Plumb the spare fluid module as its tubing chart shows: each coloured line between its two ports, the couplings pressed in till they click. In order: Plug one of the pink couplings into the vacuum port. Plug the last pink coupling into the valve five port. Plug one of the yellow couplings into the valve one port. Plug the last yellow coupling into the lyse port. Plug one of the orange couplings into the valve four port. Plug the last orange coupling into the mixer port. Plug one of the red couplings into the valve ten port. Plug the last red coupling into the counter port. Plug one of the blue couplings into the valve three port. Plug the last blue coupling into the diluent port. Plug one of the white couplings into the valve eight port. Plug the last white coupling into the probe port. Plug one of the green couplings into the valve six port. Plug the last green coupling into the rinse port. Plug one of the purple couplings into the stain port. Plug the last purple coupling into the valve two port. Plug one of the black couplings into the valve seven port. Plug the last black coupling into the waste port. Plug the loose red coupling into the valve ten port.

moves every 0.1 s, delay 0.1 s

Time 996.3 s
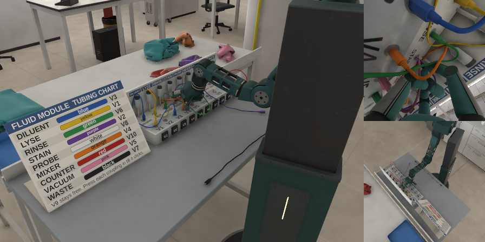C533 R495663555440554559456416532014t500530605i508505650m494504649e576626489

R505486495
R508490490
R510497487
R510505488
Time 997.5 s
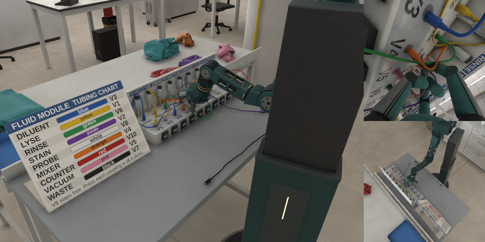C533 R501664550440554559456416532014t500529605i508505650m494504649e582630484

R499478500
R499471500
R499473499
R500483499
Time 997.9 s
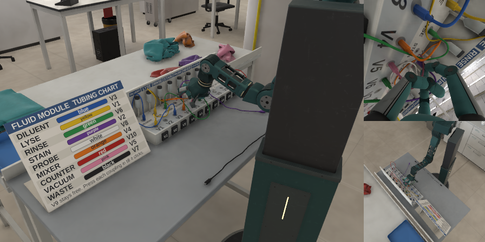C533 R501656550440554559456416532014t500530605i508505650m494504649e580629485

hold
R500499500
hold
hold
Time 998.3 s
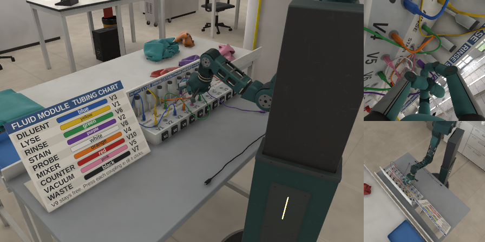C533 R501652549440554559456416532014t500530605i508505650m494504649e579629486

hold
R501501494497500502500
R501503489495500505500
R501513491
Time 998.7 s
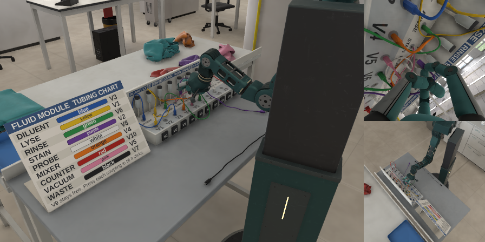C533 R501652549440554558457416533014t500530605i508505650m494504649e579629486

R501524497
R500527501
R500522505
R499514511
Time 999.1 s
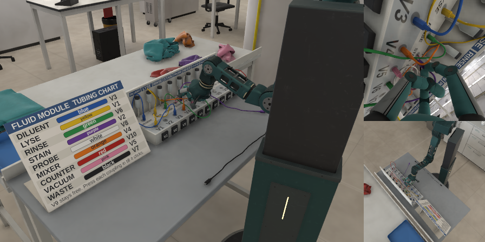C533 R501660547438554557459416536014t500530605i508505650m493504649e583630484

R498507516499500500500
R496502518
R494501517
R490500514
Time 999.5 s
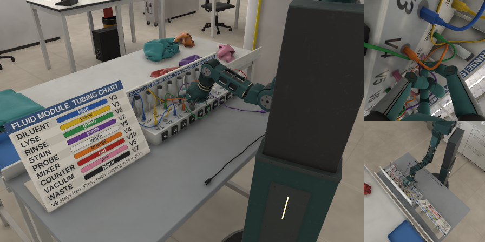C533 R500664552438554556460416536014t500529605i508505650m494504649e581629487

R489500510
R490499502
R493499494
hold
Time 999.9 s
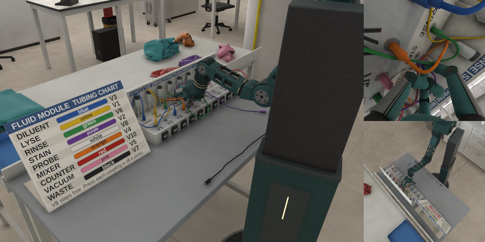C533 R496664556438554556460416536014t500530605i508505650m494504649e577626490

R500500497
Rt500500501
hold
R500500500501500500500t500500501
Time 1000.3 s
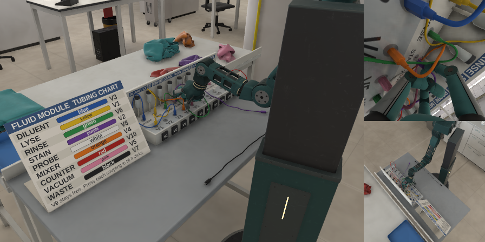C533 R496664555438554556460416536014t500530605i508505650m494504649e577627489

R500501499503500502500t500500499
R500502498504500504500
R499502500503500504500
R499502503
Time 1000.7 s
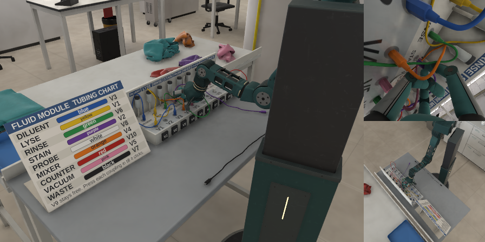C533 R495664554436551558462414533014t500530605i508505650m494504649e578628488

R499503503
R499503501
R500502499
hold
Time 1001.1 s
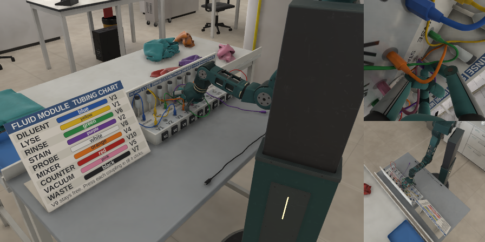C533 R495665555435549559464413532014t500530605i508505650m494504649e579628488

hold
hold
R500500500
R500499500
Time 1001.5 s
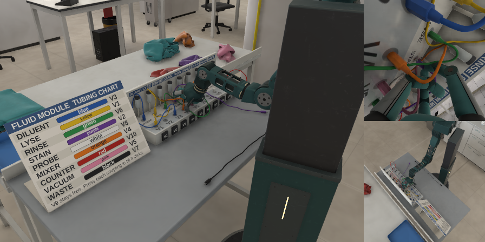C533 R495665555435548559464413532014t500529605i508505650m494504649e579628488

R499499501
R499500502
R499502501
R500503499
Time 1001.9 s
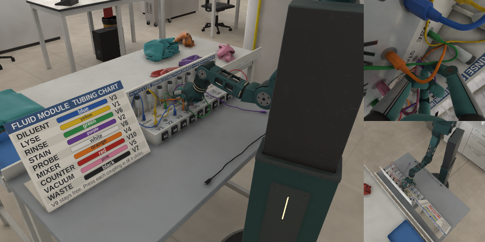C533 R495665555435549559463413532014t500530605i508505650m494504649e578628488

hold
hold
hold
hold
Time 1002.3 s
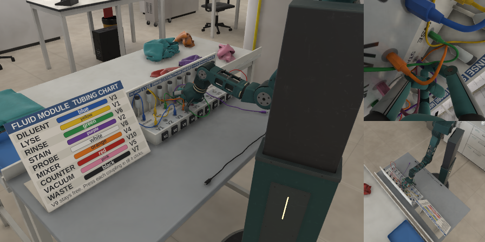C533 R495665555435549559464413532014t500530605i508505649m493504649e578628488

hold
R501506499501500500500
R502510498502500501500
R503512497
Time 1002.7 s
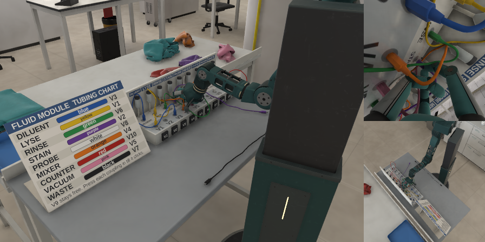C533 R495666555435548559464412532014t500530605i508505649m493504649e579628488

R503513498
R502513499
hold
R500507500
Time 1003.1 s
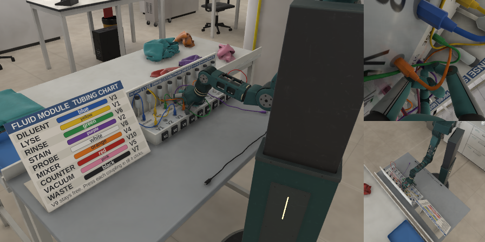C533 R495667555434545560466411530014t500530605i508505650m493504649e580629487

R500504500
hold
hold
hold
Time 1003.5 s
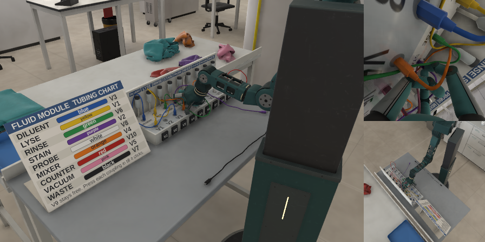C533 R495667555435546560465411530014t500529605i508505650m493504649e580629487

R500500500
R500497500
R499496501
hold
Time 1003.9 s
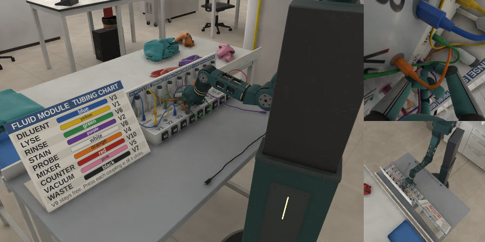C533 R495667555435547560464412531014t500530605i508505650m493504649e580629487

R500497500500500501500
hold
hold
Rt500500502i507504500m494503501
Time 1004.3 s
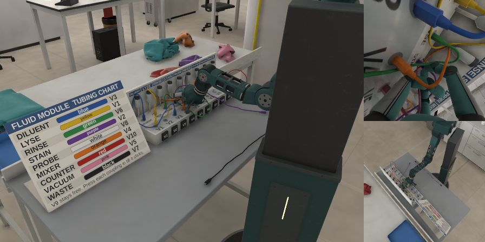C533 R495667555435547559464412531013t500530605i507504649m493504649e580628487

Rt500499500i509505499m491505499
Ri509505499
Rt500500499i510506500m489506501
Ri504502503m495503503
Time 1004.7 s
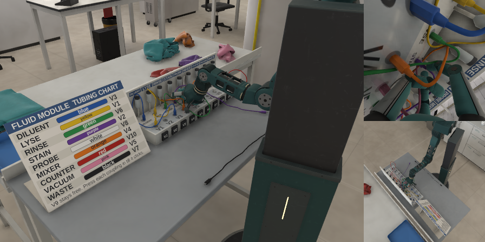C533 R495666555435547560465412531022t500529605i514508648m487507648e580628487

Ri500500504m499501504
R500501500t500500501m502499503
Ri498499502
hold
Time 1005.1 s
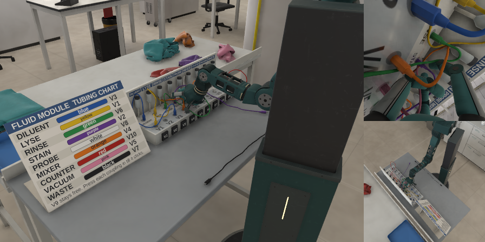C533 R495666555435547559465412531029t500529605i516510651m483510652e580628487

Rt500500501
hold
hold
R508494493
R517486485
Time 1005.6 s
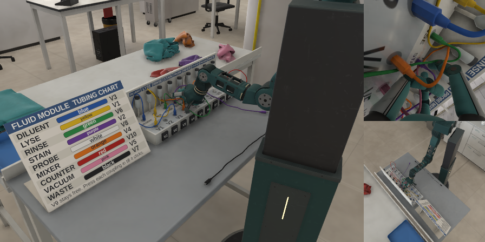C533 R495666555435547559465412531027t500529607i515509652m484509652e580628487

R525477478
R527468475
R523459479
R517453486501500500500
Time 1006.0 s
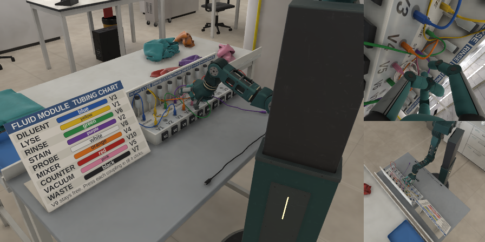C533 R506655545435547559465412531027t500529607i516509652m484509652e587632481

R514454495503499498500
R516461502506497496500
R524476507509495493500
R532491509512493491500
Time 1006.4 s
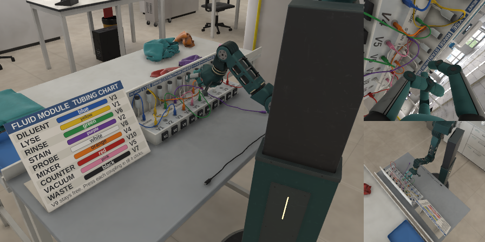C533 R513637544435546560460411524027t500529607i516509652m484509652e587632481

R537499510513493489500
R539500509512493488500
R538500508511493486500
R537500507511493485500
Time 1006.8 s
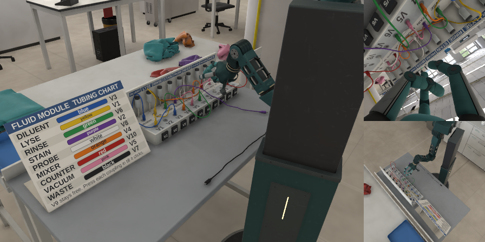C533 R528636548435546561445417504027t500529607i516509652m484509652e594634478

R537500506510493484500
R538501505508494484500
R537502504506495483500
R535502504505495482500
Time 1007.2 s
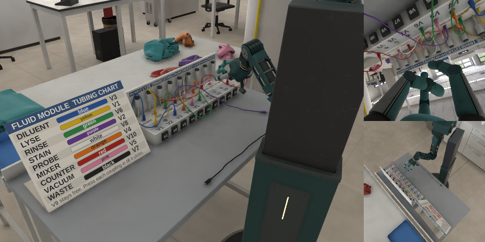C533 R544637550441553561427432488027t500529607i516509652m484509652e600635475

R533504503504495482500
R531506503503495481500
R529509502501496481500
R527511501500497481500
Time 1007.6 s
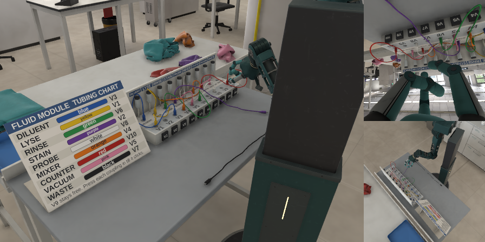C533 R559639551452564559413455478027t500529607i516509652m484509652e603636473

R524512501499498481500
R521513502498498481500
R518513503497498481500
R516513503497498481500
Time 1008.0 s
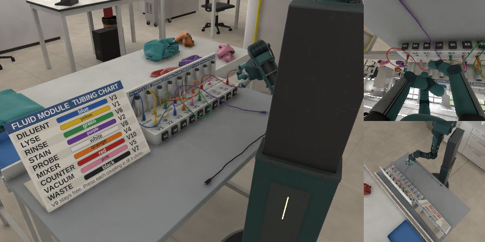C533 R569645552469577556405479475027t500529607i516509652m484509652e603636473

R515513502496499481500
R513513502496499481500
R512513502495499481500
R511513502495499482500
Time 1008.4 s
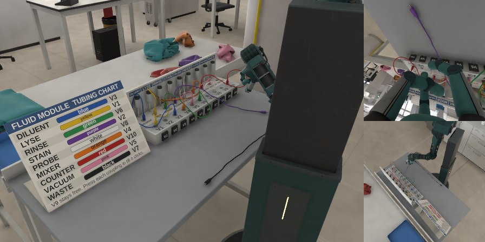C533 R576651553490586551404505474027t500529607i516509652m484509652e601635474

R510512502495500482500
R509512502495500481500
R509512501495500481500
R509511501495500482500
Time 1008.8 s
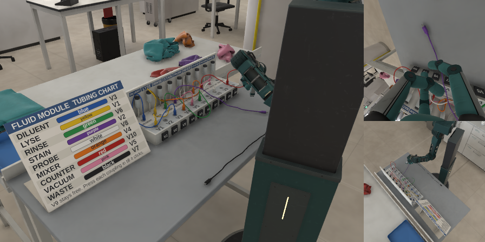C533 R581656553514589544408529472027t500529607i516509652m484509652e598635477

R508511501494500482500
R508512501494500482500
R507512501494500482500
R507513500494500482500
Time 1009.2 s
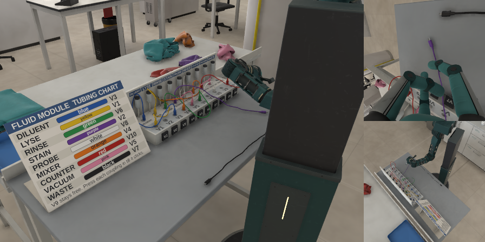C533 R585661553538585536419549469027t500529607i516509652m484509652e595634480

R507515500495500484500
R507520500496499487500
R506526500498499493500
R507530499499500497500
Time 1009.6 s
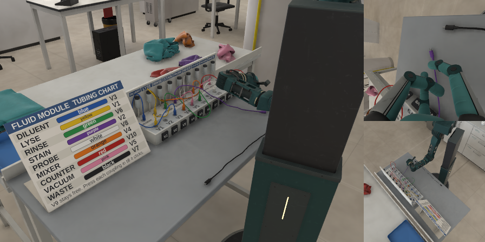C533 R589668553555577531432563464027t500529607i516509652m484509652e592633482

R507526499
R505517500500500500500
R502508500
R501503499
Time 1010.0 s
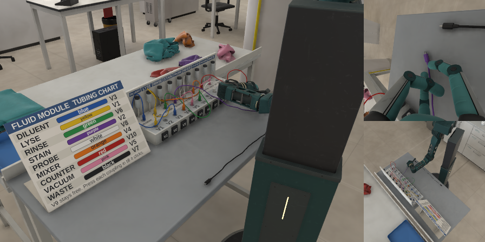C533 R591677553557577530432564464027t500529607i516509652m484509652e592633483

hold
hold
R503503503500506500500
R506506505500511500500
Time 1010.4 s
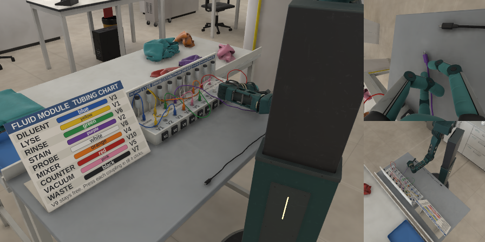C533 R591678553557577530432564464027t500529607i516509652m484509652e592633482

R506508507500514500500
R506508506500513500500
R505508504500508500500
R505509501
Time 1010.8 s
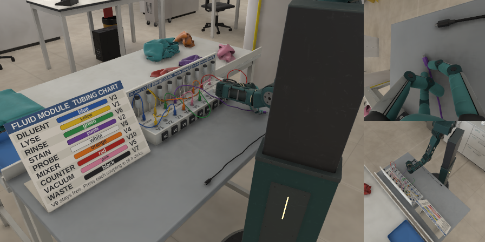C533 R594681555562576519427564478027t500529607i516509652m484509652e587630491

R503509499
R501508499
Ri501501501m499500501
R500506500i504502503m497502503
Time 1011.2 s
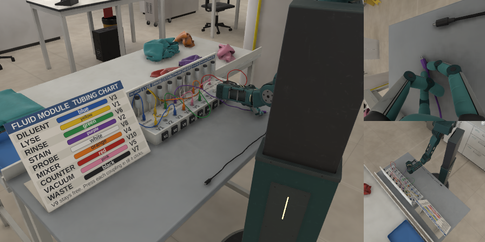C533 R595684555562576519427565479023t500529607i513508651m487508651e586629493

Ri507504505m494503505
R501506500i509505505m493504505
Ri494497501m507496501
Ri482489488m518489488
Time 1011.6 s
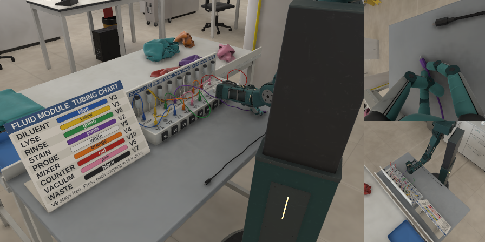C533 R595683555562576519427565479021t500529607i512507652m488507652e586628493

hold
Ri487493490m512493490
Ri489494493m511495493
Ri490494494m510495494
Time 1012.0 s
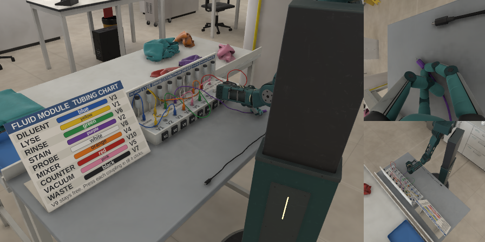C533 R595684555562576519427565479015t500529607i508505649m492504649e586629493

Rt500500498m510495494
R501503500499500500500
hold
hold
hold
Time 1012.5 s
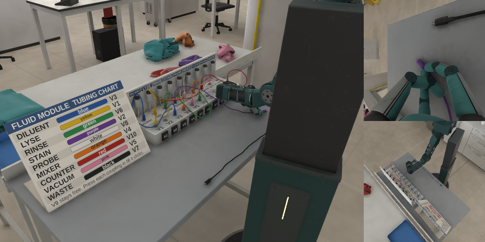C533 R595684555562576518427564479015t500529605i508505649m492505649e586628493

R501492500
R500481500
R498473501t500500502
R497473500i487493492
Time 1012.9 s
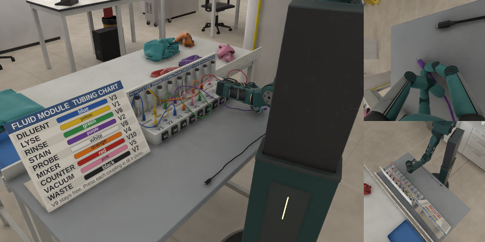C533 R595679555561577518426564478015t500529605i508505649m492505650e587629492

R498482500i486492491
Rt500500499i485491490
Rt500500498i485491489
hold
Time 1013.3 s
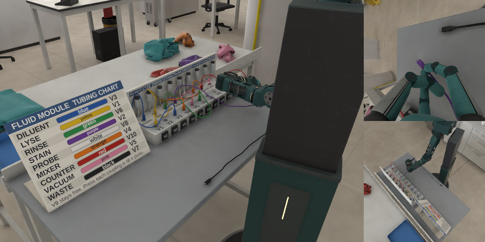C533 R594673555562577518426564478014t500529606i507504649m491505650e587630491

R500500500
hold
R499497500501499503500
R497491502504498508500
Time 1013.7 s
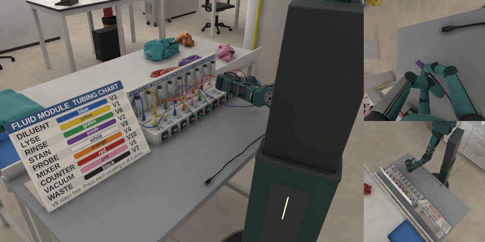C533 R594673555561577518426564478014t500529605i506503648m491505650e587630491

R495486502506497513500
R494483501507496516500
R493483500507496517500
R492483499507496518500
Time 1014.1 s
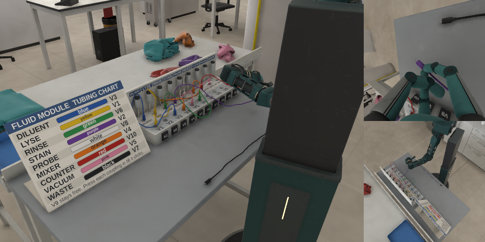C533 R591667556544585528416550479014t500529605i506503648m491505650e592632486

R490484498507496518500
R489485497507497518500
R488486495507498518500
R487486494506498518500
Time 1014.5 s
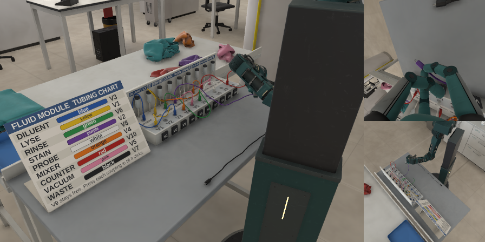C533 R586661555519590539406528479014t500529605i506503648m491505650e597634480

R486486493506498518500
R485486493506499518500
R484487492506499518500
R482486492506499519500
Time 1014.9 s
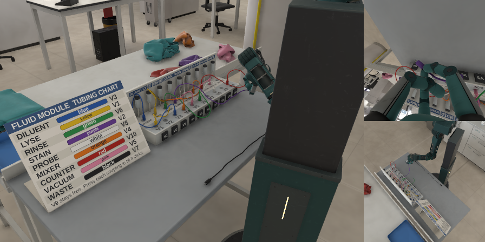C533 R579655553494588547402505479014t500529605i506503648m491505650e601635476

R481486490505499519500
R479486490504500519500
R477486489504500519500
R475485489504500520500
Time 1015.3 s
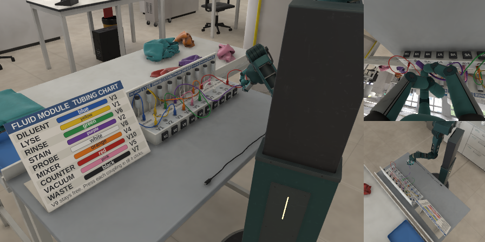C533 R570649549471579554405480478014t500529605i506503648m491505650e604636471

R473485488503501520500
R470485488502501520500
R466486487501501519500
R463487487500502519500
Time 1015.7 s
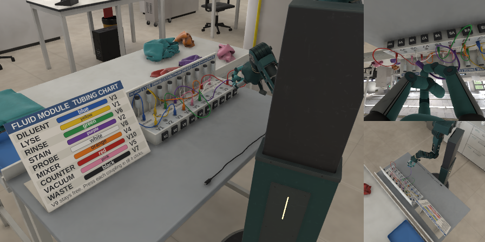C533 R557642544451565558414455477014t500529605i506503648m491505650e606636468

R459489486498503519500
R456492485497504519500
R454495484495505519500
R452497482493505518500
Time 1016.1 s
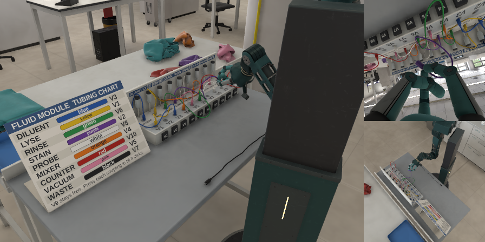C533 R539637538438551559428432484014t500529605i506503648m491505650e604636469

R450498480491505517500
R449500479490506515500
R449502477489507513500
R450503476488508512500
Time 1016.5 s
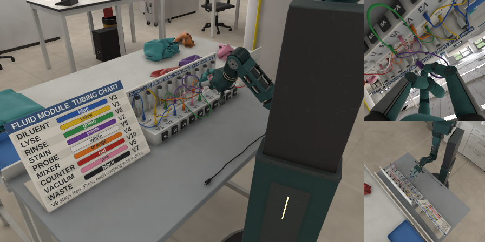C533 R518637529432544560445416499014t500529605i506503648m491505650e597635471

R451503474486508510500
R451504473485508508500
R456508474485507506500
R463513478487506504500
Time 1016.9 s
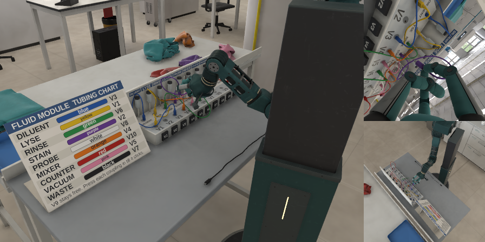C533 R497639518434546559459412522014t500529605i506503648m491505650e583632473

R474523486490505503500
R484537494494503502500
R493542500497501501500
R498535503
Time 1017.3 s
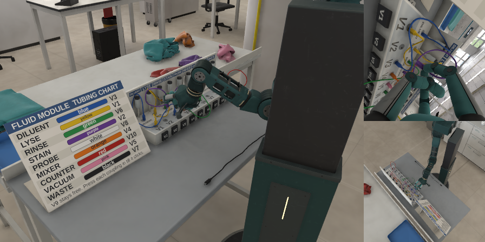C533 R486651513436551558464414536014t500529605i506503648m491505650e577630473

R499524504
R500516503
R500510502
hold
